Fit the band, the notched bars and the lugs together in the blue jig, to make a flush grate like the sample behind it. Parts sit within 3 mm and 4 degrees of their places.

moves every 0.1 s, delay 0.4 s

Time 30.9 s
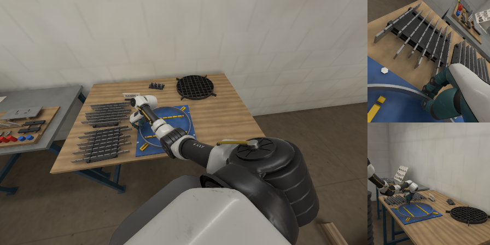C554 R431670364500600500401500485000t516539624i525552626m507553625r490543556l478542551e496611303 E462552

hold
hold
hold
R499498499t503518493i497492497m499493497
Rt501506498i499497499m500498499
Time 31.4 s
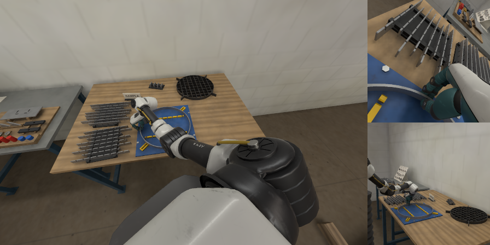C554 R431672364500600500401500485000t516539624i525552626m507553625r490543556l478542551e495611303 E462552

Rt500499500i500501500m500501500
R500497498t500497500i500503500m500503500
Rt500496500i500506500m500505500
Rt500495500i500508500m500507500r500498504l500499504
Rt500497500i500506500m500505500r500499503l500499503
Rt499500500i500503500m499502500r500498506l501498505
Rt500501500r500499504l500500503
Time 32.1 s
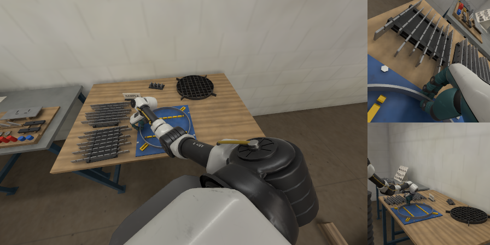C554 R431672364500600501401500485004t515536624i524554626m507555625r490543556l478542551e495610304 E462552

Rt500501500r500500504l500501503
Rr500500502l500500502
Rr500500502
Rr500500502
Rr500500502l500500501
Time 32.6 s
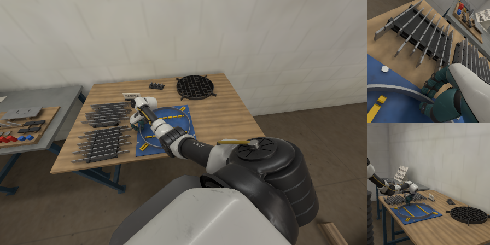C554 R431672364500600500401500485013t515533624i524561626m506560625r490541562l478540556e495610304 E462552

R500496499r500499501
R500490499r500499501
R501483499l501499501
R501477498
R501476499500502500500
R503479502500506500500
R506486506500510500500
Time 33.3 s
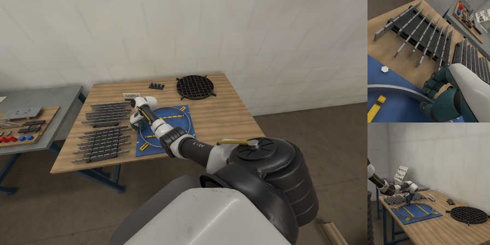C554 R431669364500600501401500485012t515533624i524561626m506560625r490540566l478540559e495611303 E462552

R510492510500515500500i499499500
R512497512500518500500
R513499513500520500500
R513498514500520500500
R513498513500520500500
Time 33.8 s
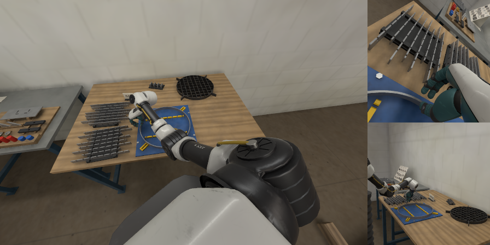C554 R433661366500600501400500495012t515533624i524561626m506560625r490540566l479539559e498614302 E462552

R512498513500521500500
R513499513500521500500
R513498514501520500500
R513498514501520499500
R513499513500521499500
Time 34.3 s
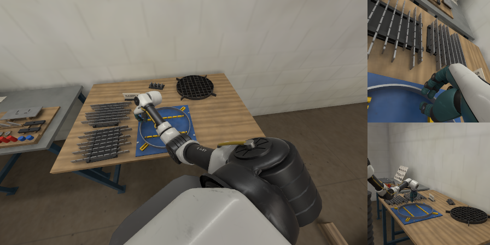C554 R439661373500600500404500529012t515533624i523560626m506560625r490540566l479539559e502618299 E462552

R513498513500521500500
R513498513501520500500
R513498514501520500500
R513499513500520500500
R513499513500521500500
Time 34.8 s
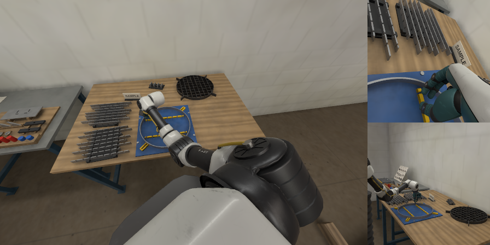C554 R446661381500600500421500561012t515533624i523560626m506560625r490540566l479539559e504620298 E462552

R513498514500521500500
R513498513500520499500
R513497514501520499500
R512498513501521500500
R513498513500521500500
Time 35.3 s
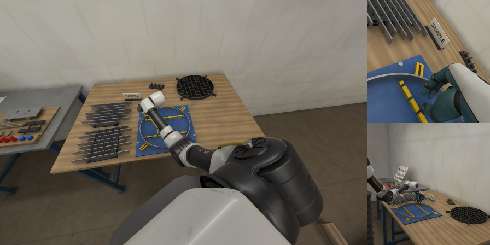C554 R452661388500600500447500585012t515533624i523560626m506560625r490540566l479539559e504620299 E462552

R513498513500520500500
R513498513500520499500
R512499512501518499500
R509497510501515500500
R506498506500510500500
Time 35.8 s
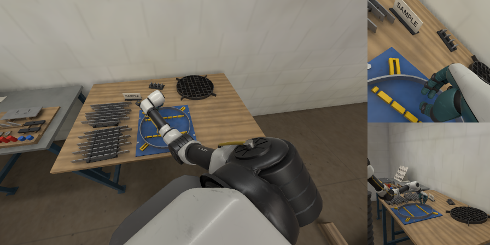C554 R459661396500600500479500598012t515533624i523560626m506560625r490540566l479539559e503617302 E462552

R504497503500506500500
R502498500
hold
hold
B500501501
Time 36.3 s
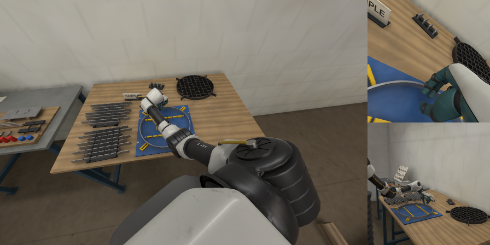C554 R464661401500600500505500600012t515533624i523560626m506560625r490540566l479539559e501613305 E462552

B502508506
B506520516
B510533527
B513545537
B515553543
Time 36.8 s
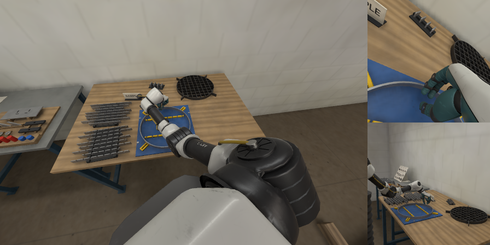C554 R463661401500600500506500600012t515533624i523560626m506560625r490540566l479539559e499613305 E462552

B517558547
B516557546
B515553543
B513545537
B509534529
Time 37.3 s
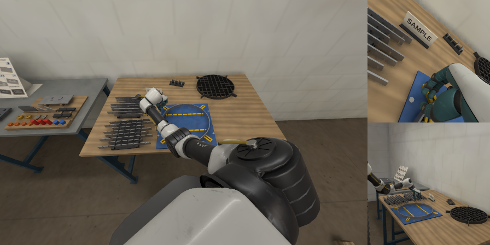C554 R463661400500600500506500600012t515533624i523560626m506560625r490540566l479539559e500613305 E462552

B506521518
hold
hold
hold
hold
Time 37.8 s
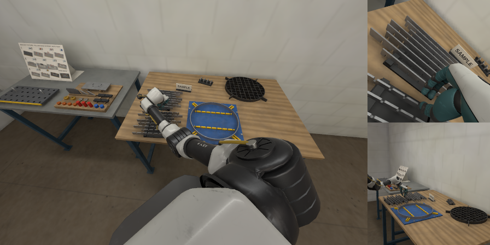C553 R466661401501600500506500600012t515533624i523560626m506560625r490540566l479539559e504613306 E462552

R496498497
hold
hold
hold
hold
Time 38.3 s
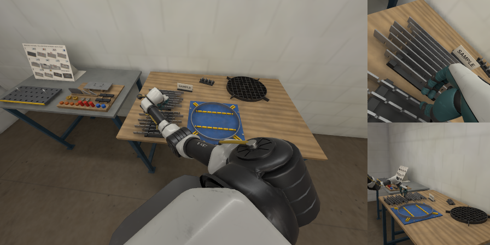C554 R464661401500600500506500600012t515533624i523560626m506560625r490540566l479539559e500613305 E462552

R501501499
R500505499
R499510499
R499513499
R500516499
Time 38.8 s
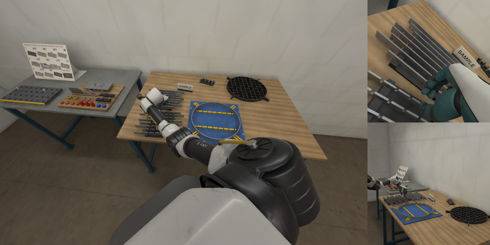C554 R464661401500600500506500600012t515533624i523560626m506560625r490540566l479539559e501613305 E462552

R500515499
R500512499
R500508499
hold
hold
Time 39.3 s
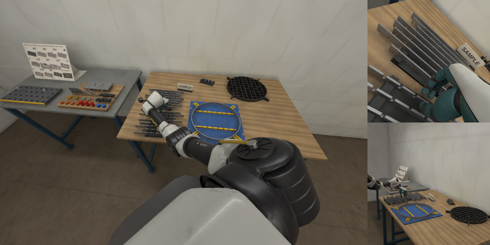C554 R464669401500600500506500600012t515533624i523560626m506560625r490540566l479539559e501612306 E462552

hold
Rt500505500i500494500m500495500
hold
Rt500505500i500493499m500495500
Rt500504500i500495499m500495500
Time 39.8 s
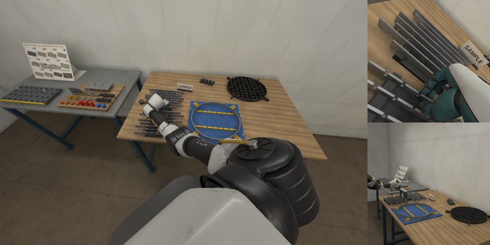C554 R464671401500600500506500600012t515533624i523560626m506560625r490540566l479539559e500612306 E462552

Rt500502499i500498499m500499499
Rt500507497i499496498m500498498r500500498l500500499
Rt501513495i498494497m500496497r500500497l500500497
Rt501514495i498492497m500494497r500500497l501500497
Rr500500497
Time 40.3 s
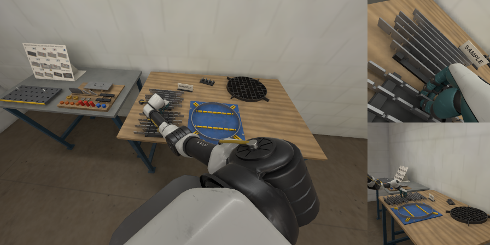C554 R464671401500600500506500600001t515537625i524554626m506554626r490540566l479539559e500612306 E462552

Rr500500497l501501498
R500492498r500500497l500500498
R500486498r500500497l500500498
R500478499r500500497l500500498
R501472499500499500500
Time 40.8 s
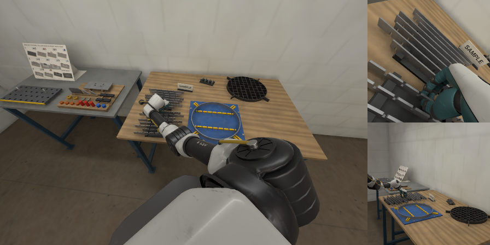C554 R464671401500600500506500600000t515539624i524553625m507554625r490540562l479539556e500612306 E462552

R505471498500497500500r500501498l500501498
R511475496500494500500
R520484494500489500500
R527490494501484501500t502513495r499501499l500501499
R532496493501481501500
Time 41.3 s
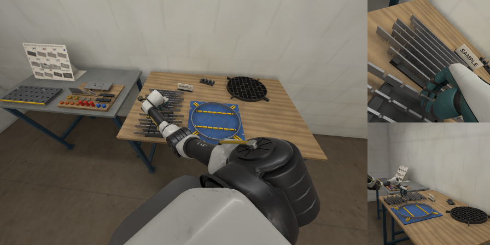C554 R465661401500600500503500600000t515539624i524553625m507554625r490540558l479540552e502614305 E462552

R534497492501480501500
R534498492500480500500r500502499
R535497492500480500500
R534497492500480501500
R534498492501480501500
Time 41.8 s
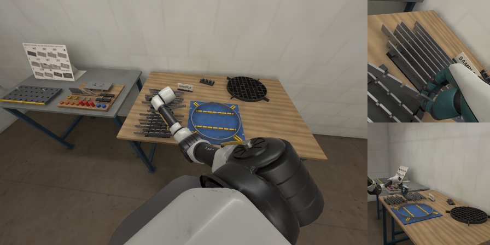C554 R478658399499600501478499598000t515539624i524553625m507554625r490541557l478541551e517622302 E462552

R535498492501479501500
R535498492500480501500
R534497492500480501500
R534497492500480501500
R534497492501480501500
